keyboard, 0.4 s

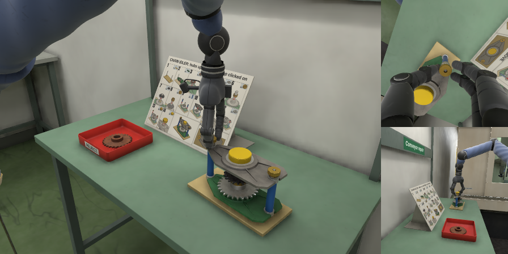R 56 405 770, 0 100 0, 25 0 97, 31, tips 0 -27 176, 15 26 178, -15 26 177. Base. Camera 562, 0 44 90, 100 0 0

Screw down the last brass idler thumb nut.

> d1 q40 z2
